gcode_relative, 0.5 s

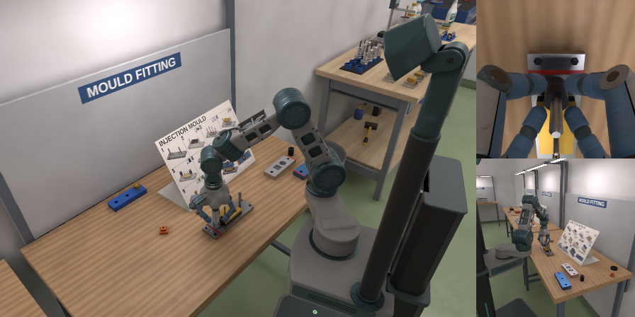R 462 28 905, -1 -2 -100, 44 -90 2, 35, tips 0 -27 157, 27 0 157, 0 28 157, -28 0 157. Base. Camera 42 817 1819, 32 -74 -59, -92 -39 -1

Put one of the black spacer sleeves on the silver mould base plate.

G91 G1 X-0.9 Y-3.0 Z36.5 A1.2 B-2.2 C0.0 S41.5
M100 (thumb) 0.0 -2.9 0.0
M100 (index) 2.1 0.0 0.0
M100 (middle) 0.0 1.1 -0.1
M100 (ring) -1.3 0.0 -0.1
